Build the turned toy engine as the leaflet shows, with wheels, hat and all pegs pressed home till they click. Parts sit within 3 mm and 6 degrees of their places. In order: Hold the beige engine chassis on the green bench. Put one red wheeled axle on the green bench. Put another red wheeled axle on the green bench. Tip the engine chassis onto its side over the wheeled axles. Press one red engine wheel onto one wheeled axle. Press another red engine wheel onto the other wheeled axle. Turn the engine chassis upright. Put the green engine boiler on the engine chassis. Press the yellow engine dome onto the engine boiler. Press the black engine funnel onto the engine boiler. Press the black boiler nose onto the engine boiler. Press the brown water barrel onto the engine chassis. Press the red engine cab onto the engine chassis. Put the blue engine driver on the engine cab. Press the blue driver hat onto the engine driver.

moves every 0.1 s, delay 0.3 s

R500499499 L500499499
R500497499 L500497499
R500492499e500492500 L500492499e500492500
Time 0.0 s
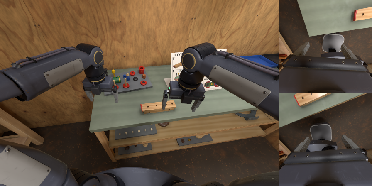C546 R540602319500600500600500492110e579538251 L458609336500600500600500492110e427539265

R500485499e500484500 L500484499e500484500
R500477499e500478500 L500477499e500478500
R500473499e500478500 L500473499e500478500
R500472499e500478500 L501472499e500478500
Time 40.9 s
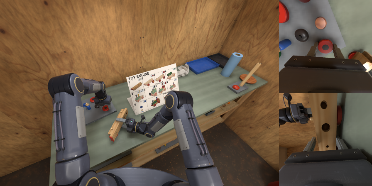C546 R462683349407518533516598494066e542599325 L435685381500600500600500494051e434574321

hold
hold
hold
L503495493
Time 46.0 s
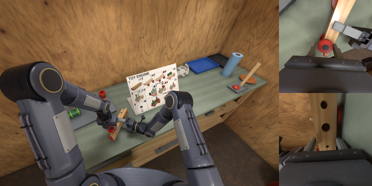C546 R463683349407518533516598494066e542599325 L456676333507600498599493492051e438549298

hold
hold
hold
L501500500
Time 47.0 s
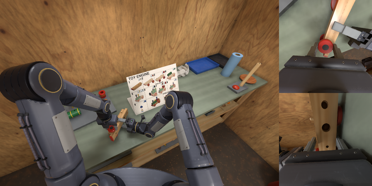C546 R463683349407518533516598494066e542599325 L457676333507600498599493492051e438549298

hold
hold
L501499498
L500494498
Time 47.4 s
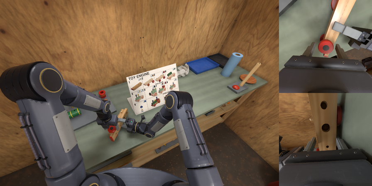C546 R463683349407518533516598494066e542599325 L456676333507600498599493492070e437549299

L499488499
L497479502501500500500
L493475508
L485476519503499501500
L478483529504499501500
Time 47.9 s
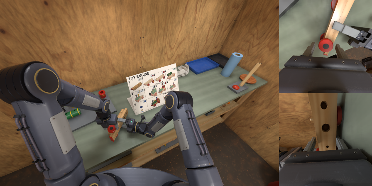C546 R463683349407518533516598494066e542599325 L456673333507600498599493492070e437548297

L473488539506499501500
L470492544507500501500
L469495546507500501500
L468498547507499501500
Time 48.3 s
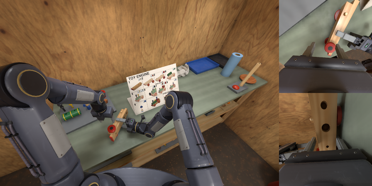C546 R462683349407517533516598494066e542599325 L449665343506600503600494493070e433546291

L466500548507499501500
L464503548508499501500
L464506547508499501500
L464508547508499501500
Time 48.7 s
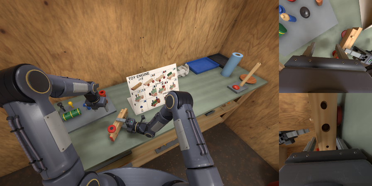C546 R463683349407518533516598494066e542599325 L433664365505599513600496493070e428552299

L465511548508499501500
L467515547508499501500
L469517545507499501500
L472517542507500501500
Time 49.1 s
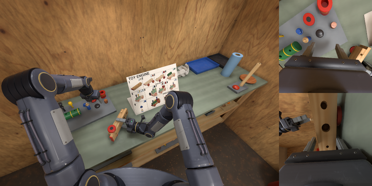C546 R463683349407518533517598494066e542599325 L420666382504597522600497494070e424559305

L477518533506500501500
L485519522504499501500
L494516510
L500512503502500501500
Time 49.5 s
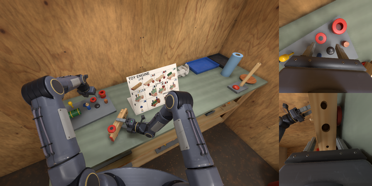C546 R463683349407518533517598494066e542599325 L407674400503595531600499494070e419574315

L502506500
hold
L501499499500500500500
hold
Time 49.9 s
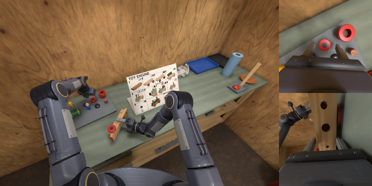C546 R463683349407518533516598494066e542599325 L404680404502594534600500494070e417582319

hold
L499503500
L498508502
L498514502
L500517501
L500514501
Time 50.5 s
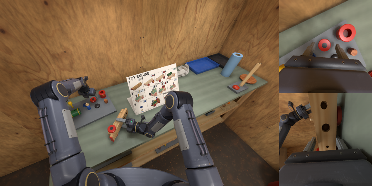C546 R463683349407518533516598494066e542599325 L404681405502594534600500494070e417583320

L501509500
L501503499
hold
hold
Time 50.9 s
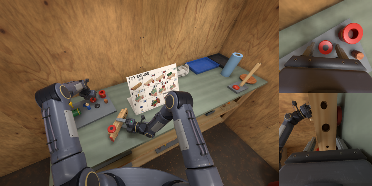C546 R463683349407518533516598494066e542599325 L403688406502594534600500494070e416589322

L501499499500500500460
L501499499500500500460
L501499499500500500460
L501498499500500500460
L501499499500500500460
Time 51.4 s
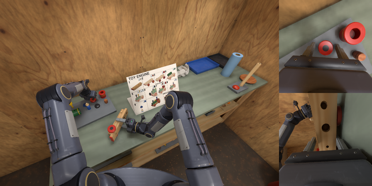C546 R463683349407518533516598494066e542599325 L403689406502594534600500494070e416589322

L501499499501500500490
L501497499501500500490
L501490499500500500490
L502483499
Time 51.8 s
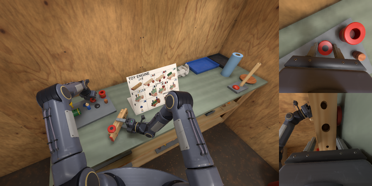C546 R463683349407518533516598494066e542599325 L403689406502594534600500494051e416589322

L501478499
L500480498
L500486499
hold
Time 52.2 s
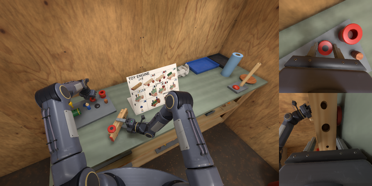C546 R463683349407518533516598494066e542599325 L404686406502594534600500494051e417587321

hold
hold
L506497495
L513494491
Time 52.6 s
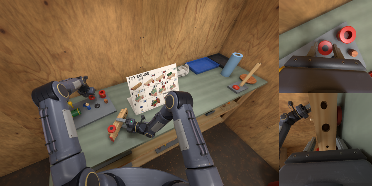C546 R463683349407518533516598494066e542599325 L403680406502594534600500494051e417584320

L524490485
L532487480500500499500
L539485476499500498500
L542484473
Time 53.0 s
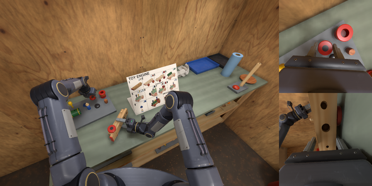C546 R463683349407518533516598494066e542599325 L407679404502594534600500494051e418582319

L543485472499501499500
L545484472499501498500
L544484472
L544485472
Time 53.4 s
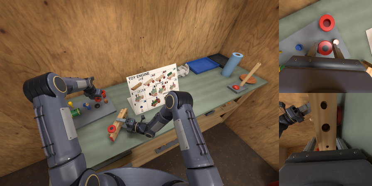C546 R463683349407517533516598494066e542599325 L423674394504594533600498494051e424570315

L544485472499501499500
L544486471499501498500
L543486472
L543488473499500498500
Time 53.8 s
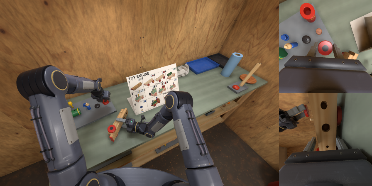C546 R462683349407517533516598494066e542599325 L443667382506594533600496493051e434556306

L540492476
L532499479
L522506485
L512511491500501499500
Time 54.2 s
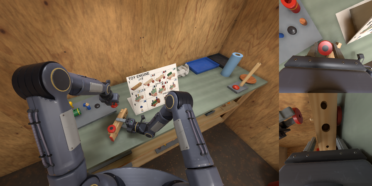C546 R462683349407517533516598494066e542599325 L458663372508594532600493493051e441551301

L506512496
L502509498
hold
L501500499
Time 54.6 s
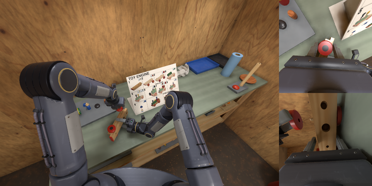C546 R462683349407517533516598494066e542599325 L466666368509594531599493493051e447549300

hold
L501499499
hold
hold
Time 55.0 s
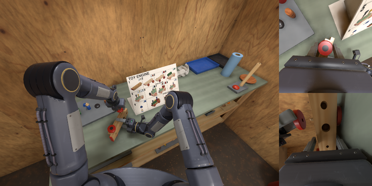C546 R462683349407518533516598494066e542599325 L467667367510594531599492492051e447550302

hold
L501500498501500501500
L502502497501500502500
L503507497501500502500
L503512498
L502513499
L501511499
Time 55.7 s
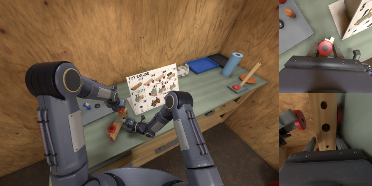C546 R462683349407518533516598494066e542599325 L467668367509594532599494492051e449550302

L500507500
L500505499
hold
L501500499
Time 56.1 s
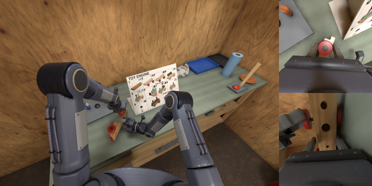C546 R462683349407518533516598494066e542599325 L468673367508594532600494492051e451553305

hold
hold
L501502499
L501504499
L501506499
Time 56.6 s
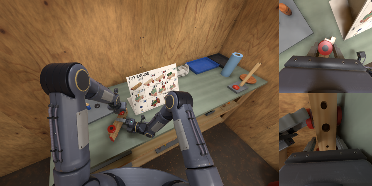C546 R462683349407517533516598494066e542599325 L468675367508594532600494492051e452553306

L502507499
L502507499
hold
L500503498
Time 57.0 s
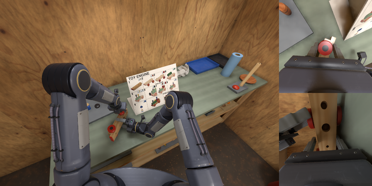C546 R462683349407517533516598494066e542599326 L468675367507594533600495492051e453554307

L500500498
L500497498
L500494499
L499494499
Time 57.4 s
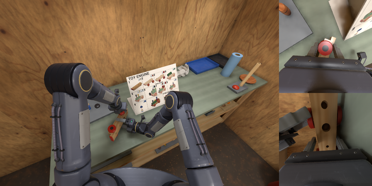C546 R462683349407517533516598494066e542599326 L468676367507594533600495492051e453554307

hold
hold
L501498499
hold
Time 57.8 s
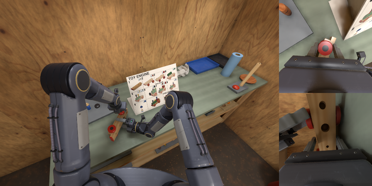C546 R462683349407517533516598494066e542599325 L468674367508594533600494492051e452553306

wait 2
L500500499
L501501499
L501502499
L501502499500500500519
L500502498
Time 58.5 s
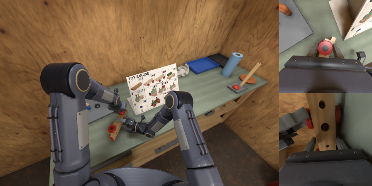C546 R462683349407517533516598494066e542599325 L468675367508594533600494492051e452553306

hold
hold
L501499499
hold
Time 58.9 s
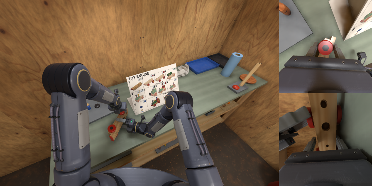C546 R462683349407518533516598494066e542599325 L468676367508594533600494492069e452554307

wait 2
L499494499
L498489499
L496481499500499500500
L494477499499497499500
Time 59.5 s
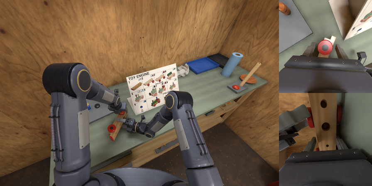C546 R462683349407518533516598494066e542599325 L468676367508594532600494492070e452554307

L488478499498493497500
L482484499497490496500
L476492498496487494500
L473497497496484493500
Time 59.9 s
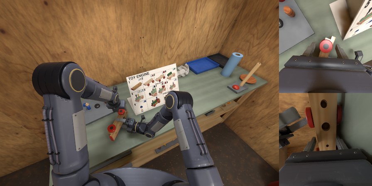C546 R462683349407517533516598494066e542599325 L466669367508594532600494494070e450551302

L471499496495483493500
L472498497495483493500
L472499497495482493500
L472500497495482493500
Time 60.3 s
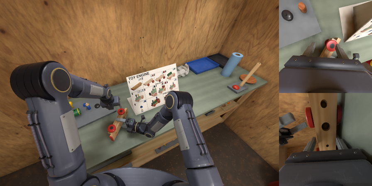C546 R463683349407518533516598494066e542599325 L456665366510595529598485516070e440549299

L472501497495483493500
L472501497495483492500
L473500497495483492500
L472499497495483493500
